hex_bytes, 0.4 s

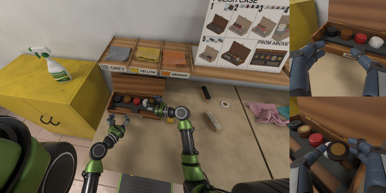R 46 635 437, -41 39 82, 85 -16 50, 48, tips 0 -33 146, 12 30 146, -12 33 146. L -158 641 325, -7 33 94, 100 -1 8, 56, tips 0 37 145, 12 -36 147, -12 -36 147. Base. Camera 1531, 0 80 60, 100 0 0

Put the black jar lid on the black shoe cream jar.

8BE6639278858107B1BD98008008008007F08008008008008007FC7FE8008008008F0800800800800800800800800800800800800
